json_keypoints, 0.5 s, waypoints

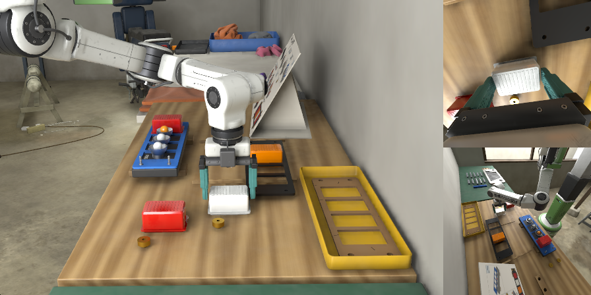R 731 82 43, 0 0 -100, 98 18 0, 94. Base. Camera 937 -939 533, -20 92 -35, 98 20 -3
{"arm": {"points": [731.1, 82.4, 162.6, 675.3, 71.9, 42.4, 787.4, 92.7, 42.7]}, "base": [0.0, 0.0, 0.000]}

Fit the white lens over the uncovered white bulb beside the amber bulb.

{"arm": {"points": [730.9, 82.4, 159.8, 695.0, 75.4, 39.7, 767.7, 88.9, 40.0]}, "base": [0.1, -0.1, 0.000]}
